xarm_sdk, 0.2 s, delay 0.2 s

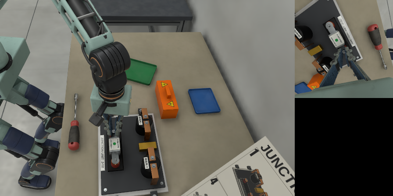R 506 -257 69, 0 0 -100, -100 8 0, 9. Camera 555 -620 674, 7 63 -77, 100 0 9
arm.set_servo_cartesian([505.9, -256.6, 68.5, -179.9, 0.3, -94.8])
arm.set_gripper_position(57)

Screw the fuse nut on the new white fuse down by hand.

arm.set_servo_cartesian([505.7, -256.6, 68.7, -180.0, 0.4, -145.5])
arm.set_gripper_position(0)
